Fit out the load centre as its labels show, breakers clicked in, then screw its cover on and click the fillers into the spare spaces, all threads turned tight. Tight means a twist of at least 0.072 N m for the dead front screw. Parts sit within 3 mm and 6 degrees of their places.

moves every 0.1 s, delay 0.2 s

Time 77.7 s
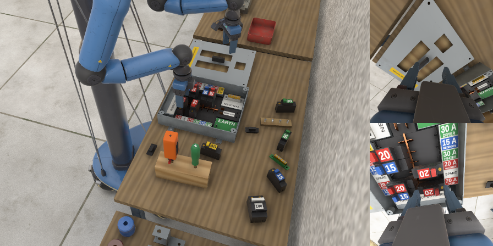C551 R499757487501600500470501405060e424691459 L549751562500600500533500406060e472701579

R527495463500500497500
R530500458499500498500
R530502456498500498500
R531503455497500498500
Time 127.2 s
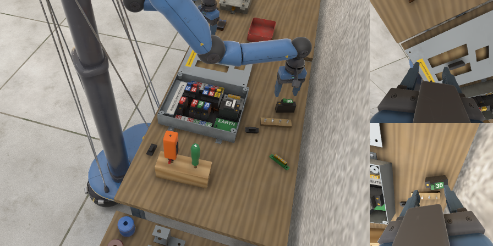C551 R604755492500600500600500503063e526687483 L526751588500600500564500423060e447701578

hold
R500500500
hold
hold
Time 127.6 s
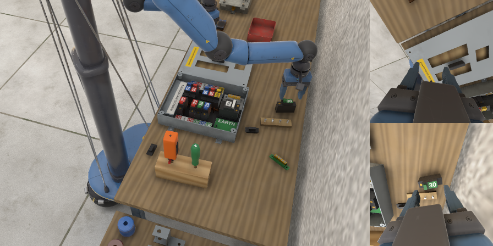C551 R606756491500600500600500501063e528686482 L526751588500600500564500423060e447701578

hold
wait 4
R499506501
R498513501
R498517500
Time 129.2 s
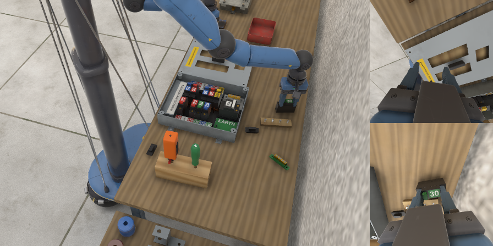C551 R606767491500600500600500502043e530684483 L526751588500600500564500423060e447701578

R500500500500500500490
R500500500500500500490
hold
hold
hold
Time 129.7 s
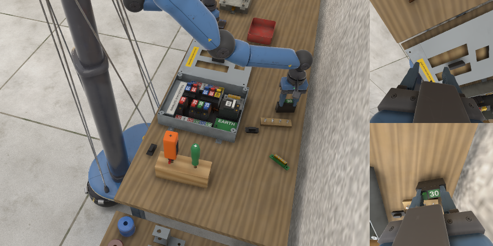C551 R606767491500600500600500502043e530684483 L526751588500600500564500423060e447701578

hold
R499491500500499500500
R499482500500497500500
R498473499500493500500
R496466499500490500500
R491460499500487500500
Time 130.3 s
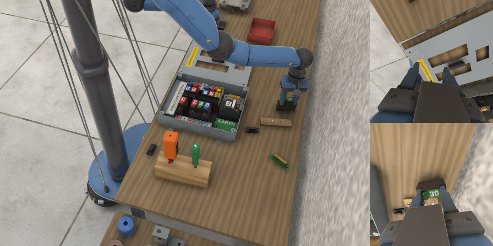C551 R606762491500600500600500505043e527686483 L526751588500600500564500423060e447701578

R486459498500484500500
R477464497500483501500
R469473495500483501500
R463485494500482500500
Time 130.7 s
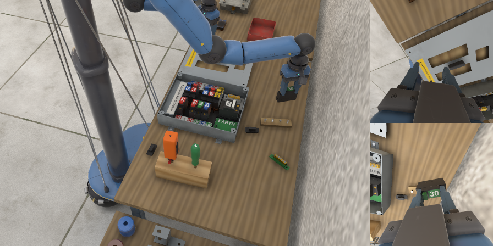C551 R601744490501600500596499527043e520691482 L526751588500600500564500423060e447701578

R460494494500482500500
R459500494500483501500
R459502494500483501500
R460502494500483500500
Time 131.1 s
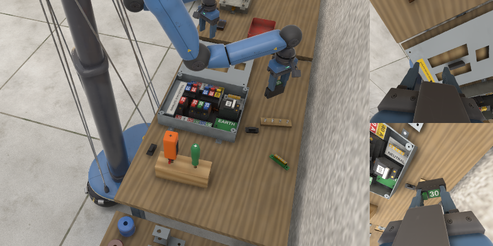C551 R584739488501600500586499552043e504698480 L526751588500600500564500423060e447701578

R460502494500483500500
R459502494500483501500
R458502494500483501500
R457502494500483500500
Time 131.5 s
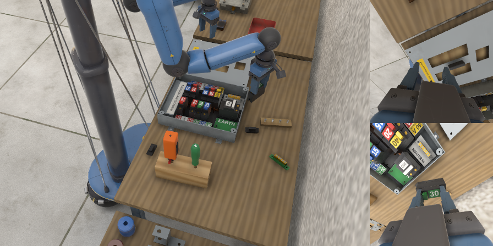C551 R566740485501600500569499573043e487702478 L526751588500600500564500423060e447701578

R456502494500483500500
R455502493499483501500
R456503493499484501500
R462504494500487500500
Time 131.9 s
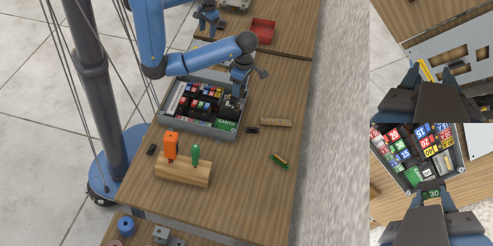C551 R547741482500600500547500588043e467702476 L526751588500600500564500423060e447701578

R469505496500491500500
R479507497500495500500
R489508498500498500500
R495505499
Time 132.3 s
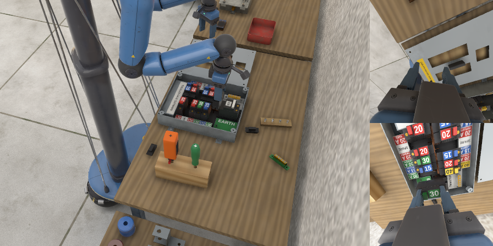C551 R531743480500600500531500595043e452699475 L526750588500600500564500423060e447701578

hold
hold
hold
hold
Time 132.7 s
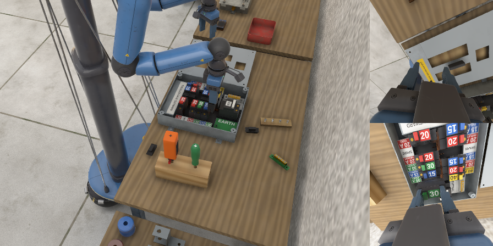C551 R529745479500600500530500595043e450698476 L526751588500600500564500423060e447701578

R501502500
R501507500
R501517500
R500525499
R499527499
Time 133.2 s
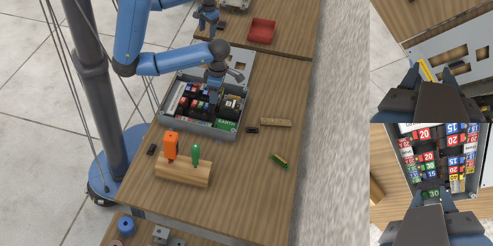C551 R529747479500600500530500595043e450698475 L526751588500600500564500423060e447701578

R499527500
R499521500
R499513500
R500506501
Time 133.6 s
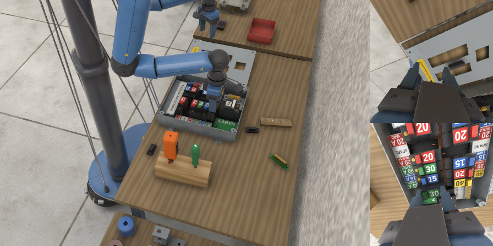C551 R529759479500600500530500595043e449698476 L526751588500600500564500423060e447701578

R501502503
R501500504
R501500503501500500500
R500500500
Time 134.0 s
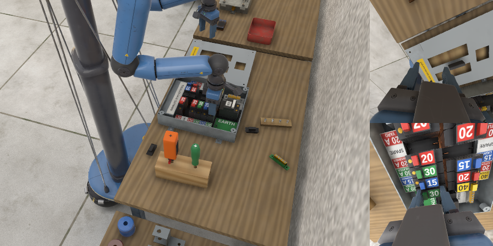C551 R529762479500600499530501595043e450698475 L526751588500600500564500423060e447701578

R499501497
R499504498
R500507501
R500509501
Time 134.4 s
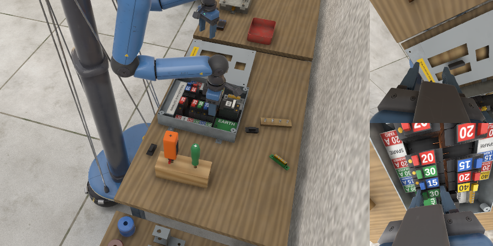C551 R529763479500600501530499595043e449698476 L526751588500600500564500423060e447701578

R500513501
hold
hold
R500506500
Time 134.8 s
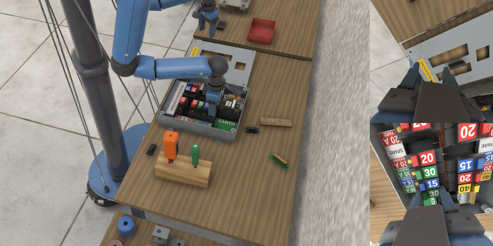C551 R529763479500600500530500595043e450698476 L525750588500600500564500423060e447701578

R500499500
R500498500
hold
hold
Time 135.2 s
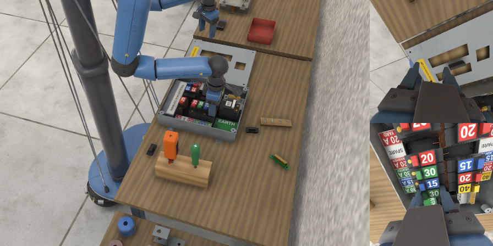C551 R529763479500600500530500595043e449698475 L526751588500600500564500423060e447702578

hold
R500498500501500500517
hold
hold
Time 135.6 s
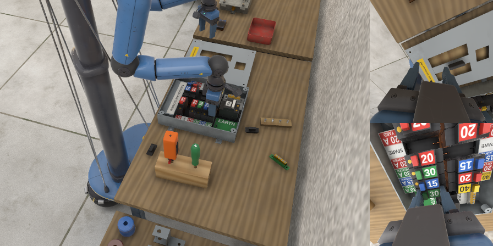C551 R529763479500600500530500595043e449698476 L526750588500600500564500423060e447701578

hold
hold
hold
R500499501
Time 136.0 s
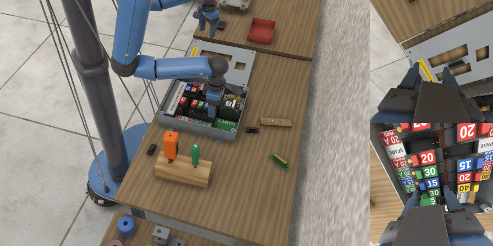C551 R529763479500600501530499595060e449698476 L526750588500600500564500423060e447701578

R500492501
R501484500500501500474
R504479499500507501500
R510478499500515501500
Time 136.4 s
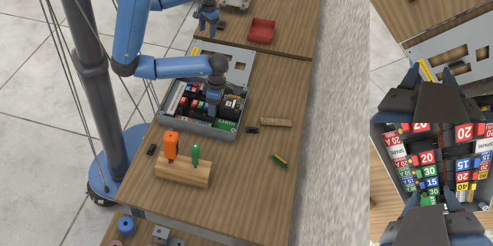C551 R529759479500600501531499595060e449698476 L526751588500600500564500423060e447701578

R519486497500523500500
R527494494500529500500
R529499491500532500500
R527500489499532500500
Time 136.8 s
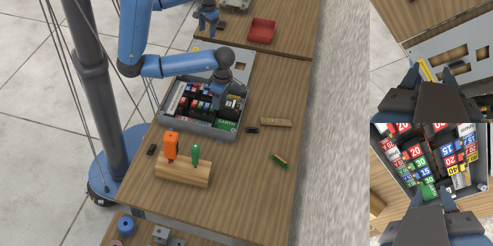C551 R537753478500600501560499580034e458700477 L526750588500600500564500423060e447701578

R524500486499532500500
R522500485500532500500
R521501485500533500500
R520500485500532500500
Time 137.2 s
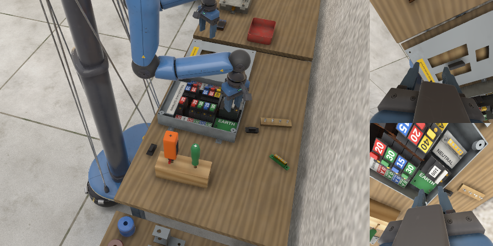C551 R549753472500600500591500541034e469702477 L526751588500600500564500423060e447701578

R519500484500532500500
R519500483500532500500
R518500483500532500500
R517500483500532500500
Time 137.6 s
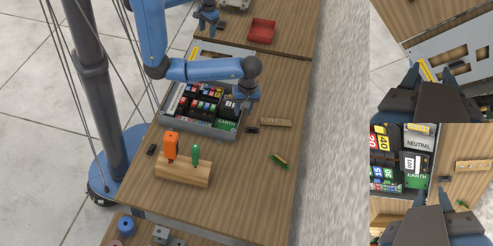C551 R557753465500600501600500492034e479702476 L526751588500600500564500423060e447701578

R517500483499532500500
R516500483499532500500
R516500482500532500500
R516500482500532500500
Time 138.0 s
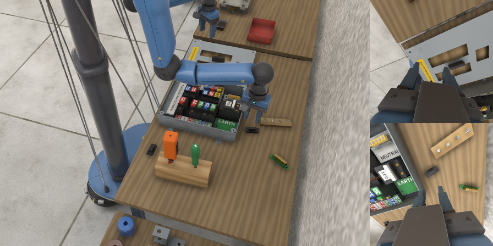C551 R565754457500600500584500445034e488701474 L526751588500600500564500423060e447701578

R516500481500532500500
R516500481500532500500
R516500481500532500500
R515501481499532500500
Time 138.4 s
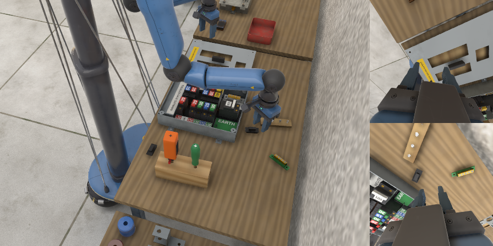C551 R572754449499600501547501412034e496700471 L526751588500600500564500423060e447701578

R515502480499533500500
R516503480500533499500
R516504479500532499500
R516506479500532500500
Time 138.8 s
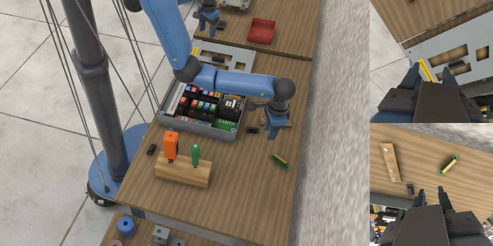C551 R580755440500600500498500400034e504697467 L526751588500600500564500423060e447701578

R515509478500532500500
R515511479500531500500
R512514483500528500500
R509516488499524500500
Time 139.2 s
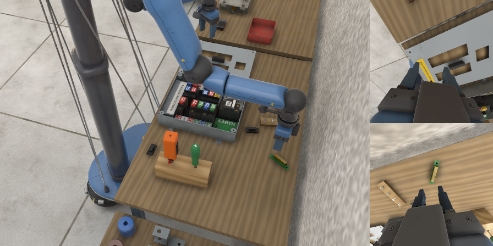C551 R587759431500600501451500413034e514693461 L526751588500600500564500423060e447701578

R505516493499518500500
R502513497500513499500
R500507499500507499500
hold
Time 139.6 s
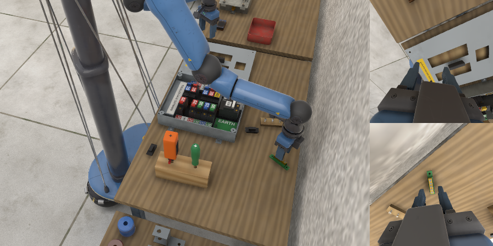C551 R589766427500600500428500431034e518690458 L526751588500600500564500423060e447701578

hold
R500506501500501500500
R499513502500502500500
R499517501
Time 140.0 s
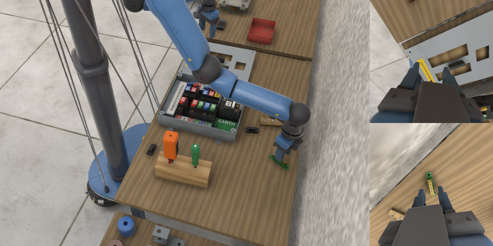C551 R589768427500600500426500433034e518689458 L526751588500600500564500423060e447701578

R500519500
R500516500
R500510500500500500466
R500506500
